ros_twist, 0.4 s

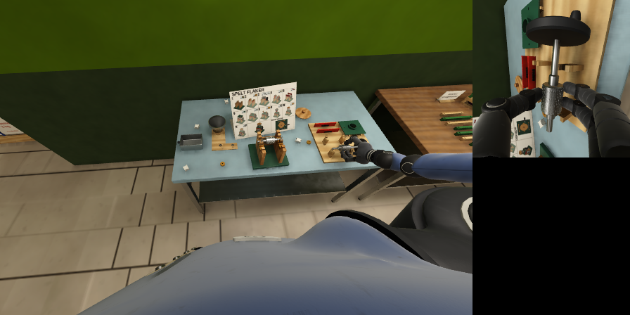R 575 -760 84, 74 -9 -67, -66 9 -74, 32, tips 0 -25 176, 15 29 178, -15 28 178. Base. Camera 122 -27 899, 53 -10 -84, -20 -98 -1

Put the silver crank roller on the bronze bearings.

twist: {linear: {x: -0.001, y: 0.003, z: 0.058}, angular: {x: -0.02, y: -0.01, z: 0.00}}
gripper: {position: 0.017}
thumb: {thumb_x: 0.000, thumb_y: -0.002, thumb_z: 0.005}
index: {index_x: 0.000, index_y: -0.004, index_z: -0.003}
middle: {middle_x: 0.000, middle_y: 0.000, middle_z: 0.000}
cmd_vel: {linear: {x: 0.000, y: 0.000}, angular: {z: 0.000}}
